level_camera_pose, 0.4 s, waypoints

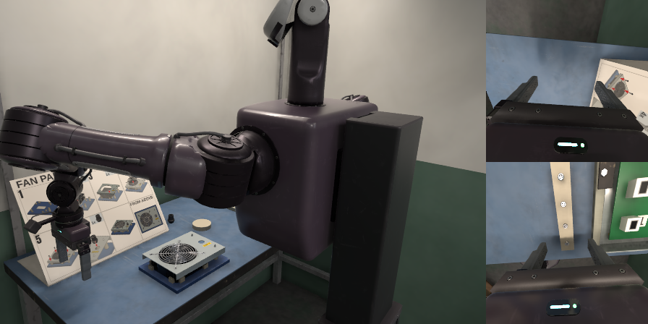R 108 573 1182, 0 100 0, 63 0 77, 78. L -416 540 828, 0 100 0, -77 0 64, 110. Base. Camera 622, 1 29 96, 100 -3 0
R527643546500600500563500577078 L396635457500600500423500564110 B500500500

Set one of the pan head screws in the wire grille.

R527646546500600500564500577035
